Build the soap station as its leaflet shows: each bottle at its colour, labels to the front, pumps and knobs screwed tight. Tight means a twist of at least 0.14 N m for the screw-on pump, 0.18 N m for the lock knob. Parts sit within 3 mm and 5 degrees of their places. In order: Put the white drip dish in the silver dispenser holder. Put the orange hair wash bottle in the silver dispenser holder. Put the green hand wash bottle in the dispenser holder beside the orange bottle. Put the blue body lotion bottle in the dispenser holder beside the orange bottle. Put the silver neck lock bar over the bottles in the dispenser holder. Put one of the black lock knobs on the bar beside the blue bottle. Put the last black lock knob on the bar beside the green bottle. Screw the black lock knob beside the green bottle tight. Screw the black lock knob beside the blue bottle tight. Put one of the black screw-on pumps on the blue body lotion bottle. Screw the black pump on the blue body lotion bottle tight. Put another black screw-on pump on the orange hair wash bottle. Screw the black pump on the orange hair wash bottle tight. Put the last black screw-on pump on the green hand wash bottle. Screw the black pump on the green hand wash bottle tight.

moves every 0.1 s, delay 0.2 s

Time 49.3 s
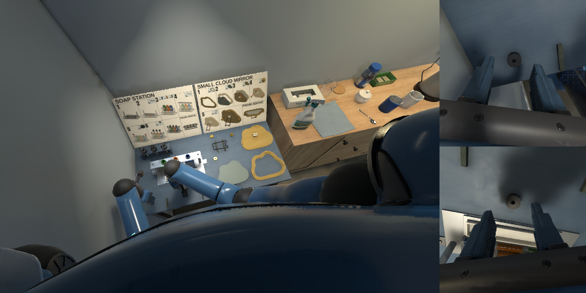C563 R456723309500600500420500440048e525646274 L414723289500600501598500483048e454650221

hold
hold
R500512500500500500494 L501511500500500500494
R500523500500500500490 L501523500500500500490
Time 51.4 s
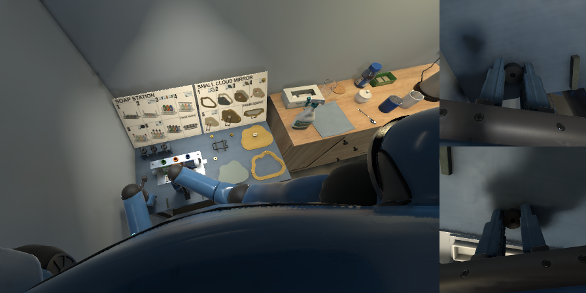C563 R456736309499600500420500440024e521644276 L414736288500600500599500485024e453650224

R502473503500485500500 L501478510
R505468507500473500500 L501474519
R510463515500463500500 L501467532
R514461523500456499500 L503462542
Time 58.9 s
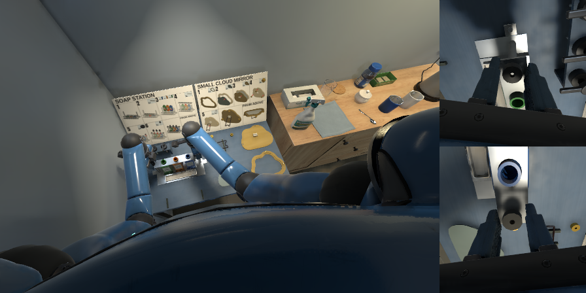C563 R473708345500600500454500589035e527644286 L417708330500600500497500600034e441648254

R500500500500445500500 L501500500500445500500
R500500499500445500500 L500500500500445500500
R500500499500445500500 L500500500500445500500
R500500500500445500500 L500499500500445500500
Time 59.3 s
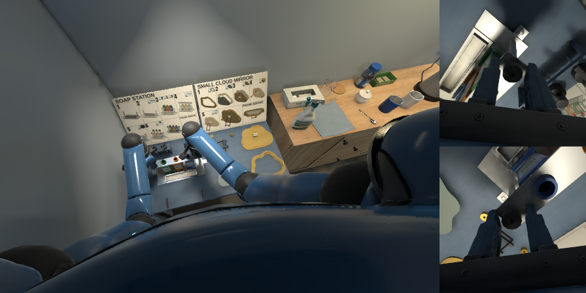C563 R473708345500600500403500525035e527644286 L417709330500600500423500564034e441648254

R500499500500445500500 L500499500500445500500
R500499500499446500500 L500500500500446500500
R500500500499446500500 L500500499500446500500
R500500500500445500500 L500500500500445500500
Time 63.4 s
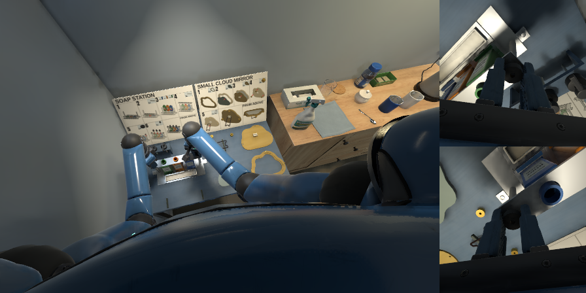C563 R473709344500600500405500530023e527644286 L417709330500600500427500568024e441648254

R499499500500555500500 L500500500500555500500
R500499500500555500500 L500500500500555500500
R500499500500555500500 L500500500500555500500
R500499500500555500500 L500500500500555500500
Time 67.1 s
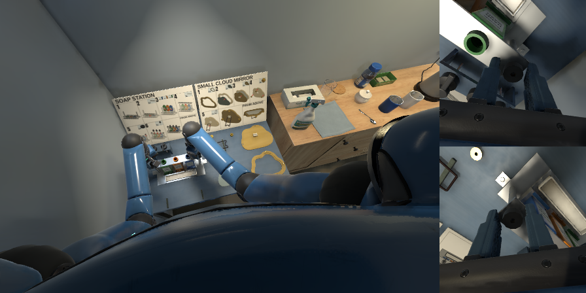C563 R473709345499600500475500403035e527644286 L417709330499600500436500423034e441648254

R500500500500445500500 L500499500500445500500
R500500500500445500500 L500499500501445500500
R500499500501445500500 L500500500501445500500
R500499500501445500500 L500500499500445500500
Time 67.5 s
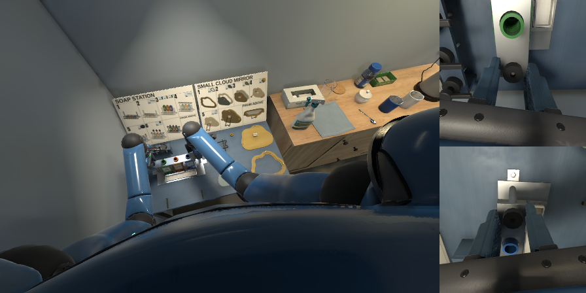C563 R473709344499600499556500417035e527644286 L417709330500600499515499401034e441648254

R500500500500445500500 L500500500500445500500
R500500500500449500481 L500500500500449500481
R500500500500467500500 L500500500500467500500
R500500500500487500500 L500499500500487500500
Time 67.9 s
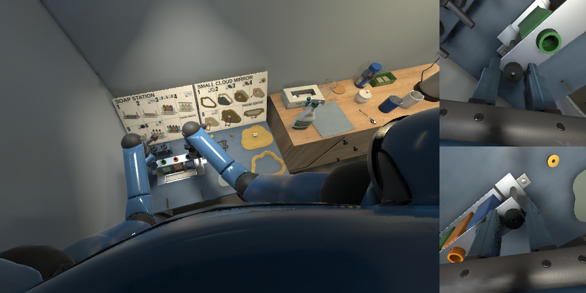C563 R473709345500600500599500487035e527644286 L417709330500600500584500445034e441648254

hold
L500499500
hold
hold
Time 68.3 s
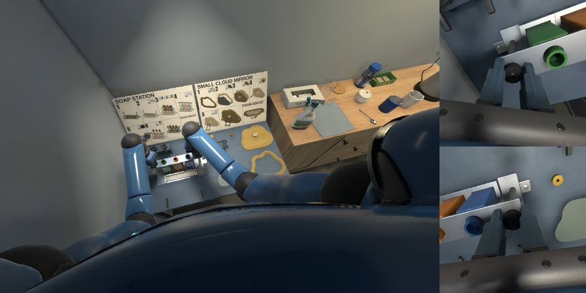C563 R473709345500600500599500517023e527644286 L417709330500600500596500473023e440648254

hold
R499499499500500500490
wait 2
R499499499500523500500 L500499500500523500500
R499499499500547500500 L500499500500547500500
R499499499500555500500 L500499500500554500500
R499499499500556500500 L500499500500555500500
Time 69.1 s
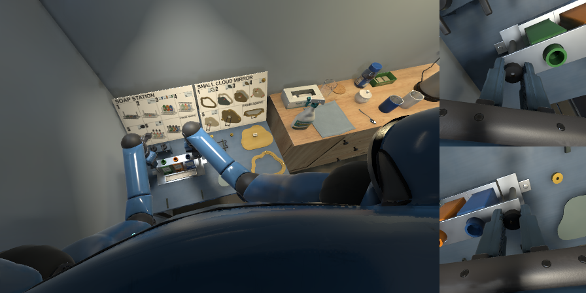C563 R473709345500600500600500503023e527644286 L417709330500600500591500459023e440648254

R499499499500556500500 L500499500500555500500
R499499499500556500500 L500499500500555500500
R499499499500556500500 L500499500500555500500
R498499500500555500500 L500499500500555500500
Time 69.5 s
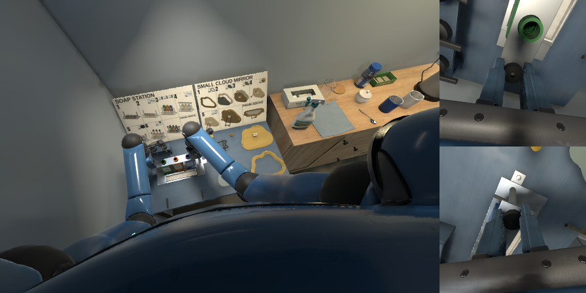C563 R473709344500600500569500428023e527644286 L417709330499600500531500405023e441648254

R498499500500556500500 L500499500500555500500
R498499500500556500500 L500499500500555500500
R498499500500556500500 L500499500499555500500
R498499500500556500500 L500499500499555500500
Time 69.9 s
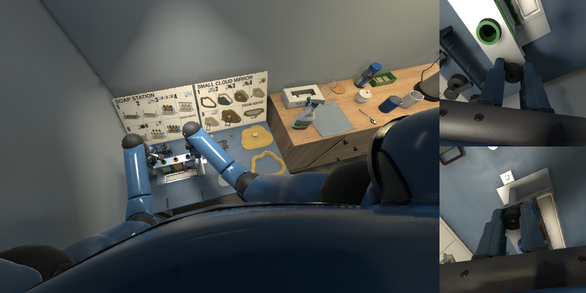C563 R473709345500600500493500400023e527644286 L417709330499600500450500413023e441648253

R498499500500556500500 L500499500499555500500
R499499501500556500500 L500499500500555500500
R499499501500556500500 L500499500500555500500
R499499501501556500500 L500499500500555500500
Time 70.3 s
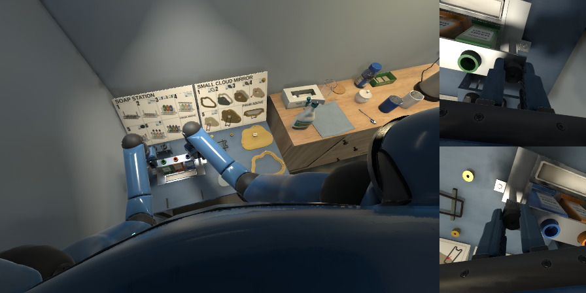C563 R473709344500600499421500439023e527644286 L417709330499600500402499480023e441648254

R499499501501556500500 L500499500499555500500
R499499501500556500500 L500499500499555500500
R499499501500555500500 L500499500500555500500
R499499501500556500500 L500499500500555500500
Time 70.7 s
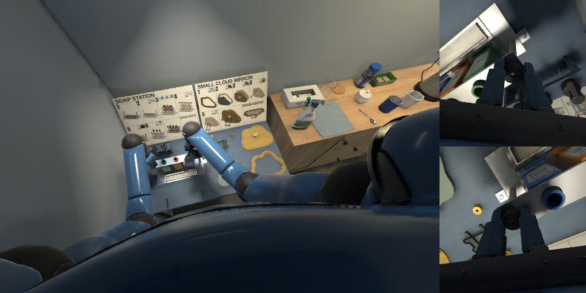C563 R473709344500600500402500519023e527644286 L417709330499600500420500560023e441648254

R500499501500556500500 L500499500500555500500
R500499501500555499500 L500499500500555500500
R500499500500556499500 L500499500500555500500
R500499500500556500500 L500499500499555500500
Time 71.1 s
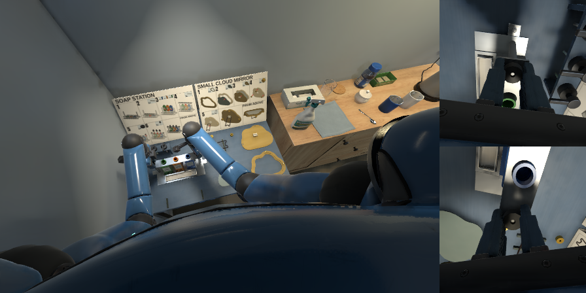C563 R473709344499600500449500586023e527644286 L417709330499600500491500600023e441648253

R500499500500555500500 L500499500499555500500
R500499500500551500515 L500499500500552500514
R500499500500532500512 L500499500500533500510
R500499500500513500500 L500499500500513500500
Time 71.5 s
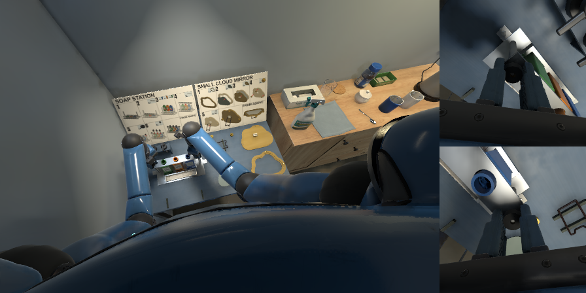C563 R473709344500600500531500595023e527644286 L417709330500600500568501573023e441648254

hold
hold
hold
hold
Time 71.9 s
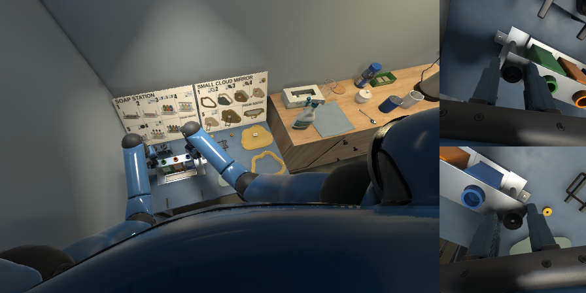C563 R473709345499600500558501582038e527644286 L417709330499600500587501549033e441648254

hold
R500500499500477500500 L500500500500476500500
R500500499500453500500 L500500500500453500500
R500500500500445500500 L500500500500446500500
R500500500500445500500 L500500500500445500500
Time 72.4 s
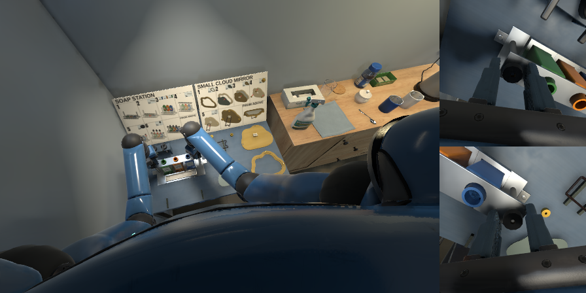C563 R473709345500600500545500589035e527644286 L417709330500600500579500561033e441648254

R500500500500446500500 L500499500500445500500
R500499500500445500500 L500499500501445500500
R500499500500445500500 L500500500501445500500
R500500500500445500500 L500500499500445500500
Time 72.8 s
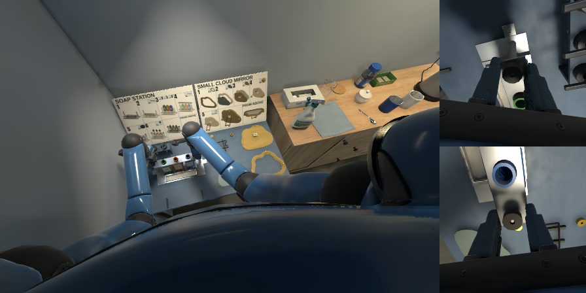C563 R473709345500600500464500593035e527644286 L417709330500600500508500600033e441648254

R500500500500445500500 L500500499499445500500
R500499500500445500500 L501499500500446500500
R500499500500445500500 L501499500500446500500
R500500499500445500500 L500500500500445500500
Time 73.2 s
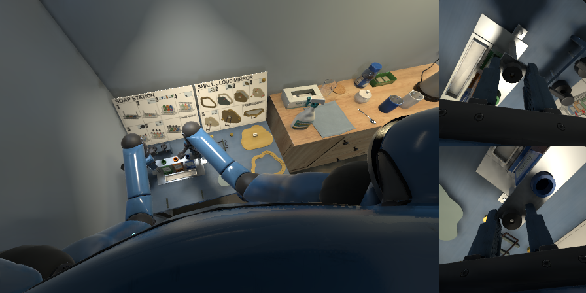C563 R473709345500600500406500535035e527644286 L417709330500600500430500572033e441648254

R500500499500445500500 L500500500500445500500
R500500500500445500500 L500500500500445500500
R500500500500445500500 L500500500500445500500
R500500500500445500500 L500500500500445500500
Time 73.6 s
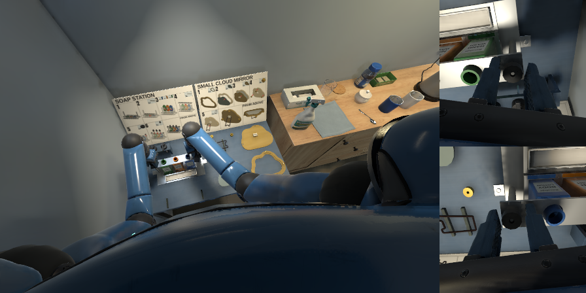C563 R473709344500600500412500453035e527644286 L417709330500600500400500496033e441648254

R500500500500446500500 L500499500501445500500
R501499500500445500500 L500499500501445500500
R501499500500445500500 L500500499500445500500
R500500500500445500500 L500500499500445500500
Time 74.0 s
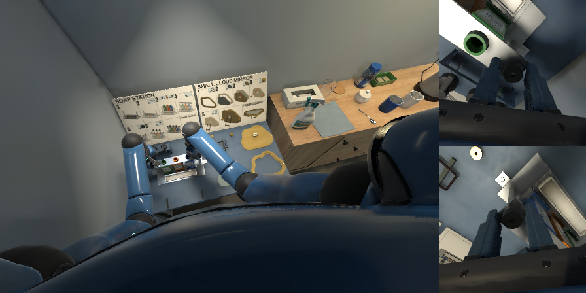C563 R473709344499600500466500406035e527644286 L417709330500600500429500430033e441648254

R500500500500445500500 L500500500500445500500
R500500500500445500500 L500500500500445500500
R500500500500445500500 L500499500500445500500
R500499500500445500500 L500499500500445500500
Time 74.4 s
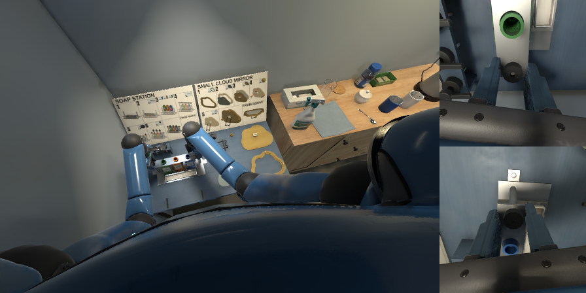C563 R473709345499600500557500418035e527644286 L417709330500600500515500401033e441648254

R500499499500445500500 L500500500500445500500
R500499499500449500481 L500500500500449500481
R500500500500468500500 L500499500501467501500
R500500500500487500500 L500499500500487501500
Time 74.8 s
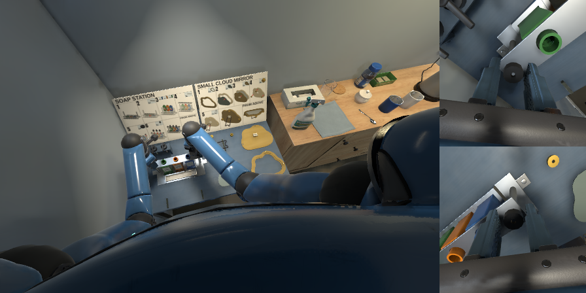C563 R473709345500600499597500477035e527643286 L417709330500600500578500437033e441648254

L501500499500497500500
hold
L500500500
hold
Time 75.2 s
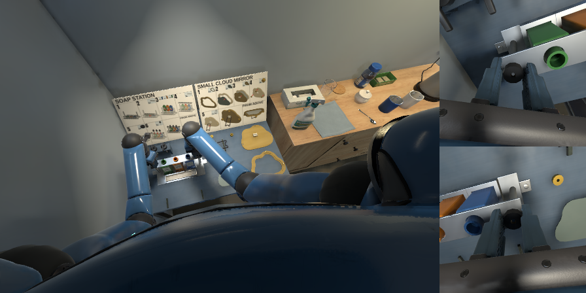C563 R473709345500600499598500518023e527643286 L417709330499600500596500473024e441648254

hold
R499500500500500501490
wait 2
R499500500500524500500 L500500500500524500500
R499500500500547500500 L500500500500547500500
R499500500501555500500 L500500500500554500500
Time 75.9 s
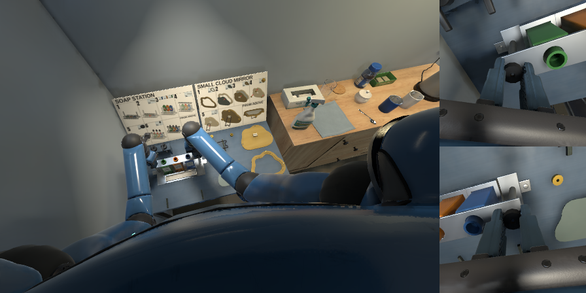C563 R473709345500600499598500518023e527643286 L417709330500600500596500473023e441648254

R499500500501556500500 L500500500500555500500
R499500500500555500500 L500500500499555500500
R499500500500556500500 L500500500499555500500
R499500500500556500500 L499500500500555500500
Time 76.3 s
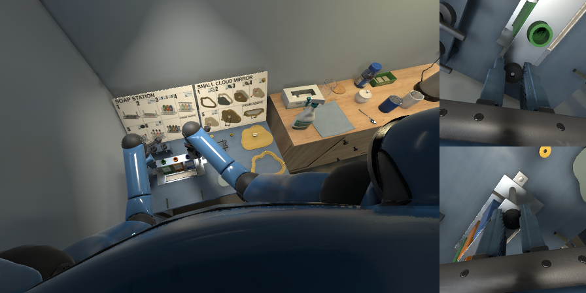C563 R473709345500600500583500444023e527644286 L417709330500600500550500414023e440648253

R499500500500555500500 L499500500500555500500
R499500500500556500500 L499500500500555500500
R499500500500556500500 L499500500500555500490
R499500500500556500500 L499500501500555500500
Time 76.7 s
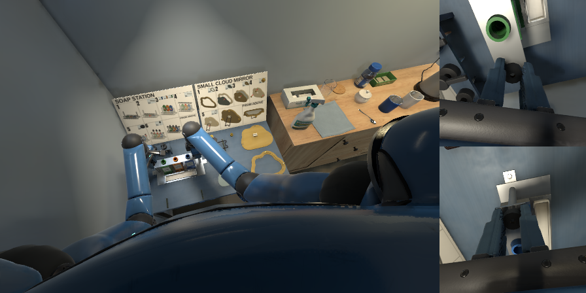C563 R473709345500600499514499401023e527644286 L417709330499600500469500405022e440648254

R499500500500555500500 L499500501499555500500
R499500500500555500500 L499500501499555500500
R499500500500556499500 L500500501500555500500
R499500500500556499500 L500500501500555500500
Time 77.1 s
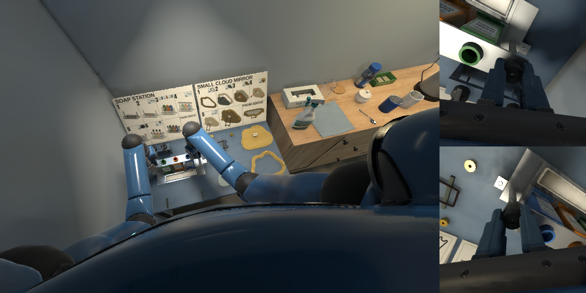C563 R473709345499600500435499424023e527644286 L417709330499600500408500460022e440648254

R499500500500555500500 L500500501500555500500
R499500500500555500500 L500500501500556500500
R499500500500556500500 L500500501499556500500
R499500500500556500500 L500500501499555500500
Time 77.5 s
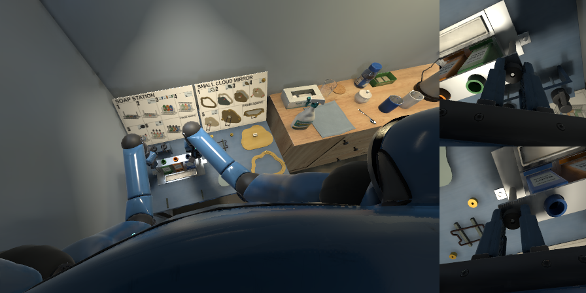C563 R473709345500600500400500498023e527644286 L417709330500600500409500541022e441648254

R499500500500555500500 L500500501500555500500
R499500500500555500500 L501500501500555500500
R499500500500555500500 L501500500500555500500
R499500500500555500500 L501500500500555500500
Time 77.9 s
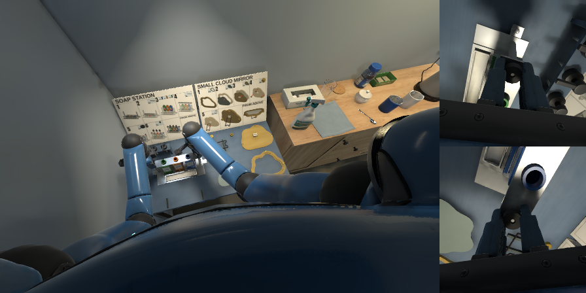C563 R473709345500600500432500574023e527644286 L417709330499600500471500596022e440648254

R499500500500555500500 L501500500500555500500
R499500500500555500500 L501500500499555500500
R499500500500552500514 L501500500499552500514
R499500500500533500512 L501500500499533500512
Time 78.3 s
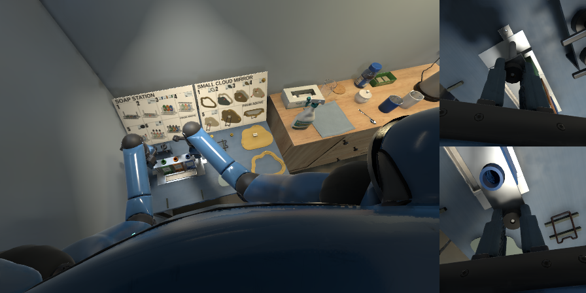C563 R473709344500600500510500600023e527644286 L417709330499600500552500586022e441648253

R499500500500513500500 L500500500500513500500
hold
R500500500 L500500499499500500500
hold
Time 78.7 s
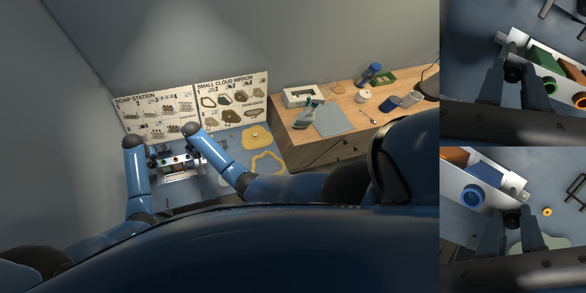C563 R473709345499600500557501582023e527644286 L417709330499600500587500550026e441648254

hold
hold
hold
R500500500500477500500 L500500500500480500500
R500500500500454500500 L500500500500460500500
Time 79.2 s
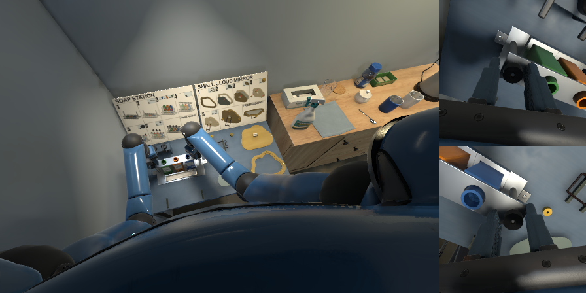C563 R473709345499600500558501582035e527644286 L417709330499600500587501549034e441648254

R500499500500446500500 L500499500501454500500
R500499500500445500500 L500499500501453500500
R500500500500445500500 L500500499500453500500
R500500499500445500500 L500500499500453500500
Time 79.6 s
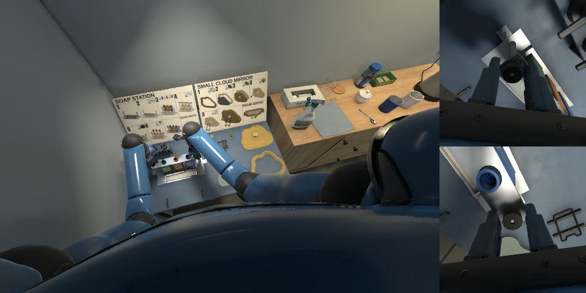C563 R473709345500600500495500600035e527644286 L417709330499600500548500588034e441648254

R500499499500445500500 L500500500500453500500
R500500500500445500500 L500500500500453500500
R500500500500445500500 L500500500500453500500
R500500500500445500500 L501500500500453500500
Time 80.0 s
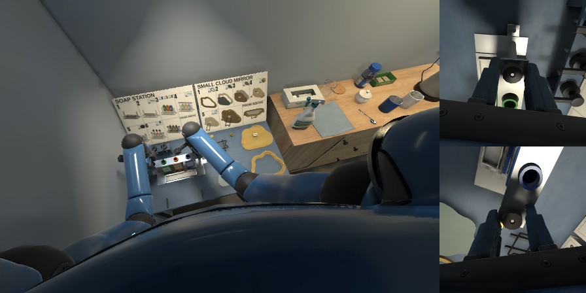C563 R473709344500600500422500563035e527644286 L417709330500600500477500597034e441648254

R500500500500445500500 L501499500500453500500
R500500500500445500500 L500499500500453500500
R500499500500445500500 L500500500500453500500
R500499500500445500500 L500500500500453500500
